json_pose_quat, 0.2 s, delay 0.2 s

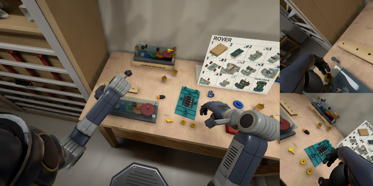R 399 -219 144, 0 0 -100, 97 26 0, 36, tips 15 21 124, 24 72 126, 6 72 125, -10 40 66, -21 39 59. L 436 258 86, 0 0 -100, -31 -95 0, 27, tips 14 -26 124, 24 -68 125, 6 -68 125, -10 -42 58, -21 -40 53. Base. Head 12 55. Camera 103 15 685, 56 12 -82, 21 -98 0
{"right": {"position": [0.399, -0.219, 0.144], "rotation": [0.000, 0.609, 0.793, -0.002], "gripper": 0.036, "thumb": [0.015, 0.021, 0.124], "index": [0.024, 0.072, 0.126], "middle": [0.006, 0.072, 0.125], "ring": [-0.010, 0.040, 0.066], "little": [-0.021, 0.039, 0.059]}, "left": {"position": [0.436, 0.258, 0.086], "rotation": [0.001, -0.987, 0.158, 0.000], "gripper": 0.027, "thumb": [0.014, -0.026, 0.124], "index": [0.024, -0.068, 0.125], "middle": [0.006, -0.068, 0.125], "ring": [-0.010, -0.042, 0.058], "little": [-0.021, -0.040, 0.053]}, "base": [0.000, 0.000, 0.000], "head": [0.209, 0.961]}

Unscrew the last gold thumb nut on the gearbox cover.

{"right": {"index": [0.024, 0.072, 0.125]}, "left": {"position": [0.436, 0.257, 0.087], "rotation": [0.001, -0.945, 0.326, 0.001], "gripper": 0.029, "thumb": [0.014, -0.025, 0.124], "index": [0.024, -0.069, 0.125], "ring": [-0.010, -0.040, 0.065], "little": [-0.022, -0.040, 0.058]}, "head": [0.208, 0.959]}
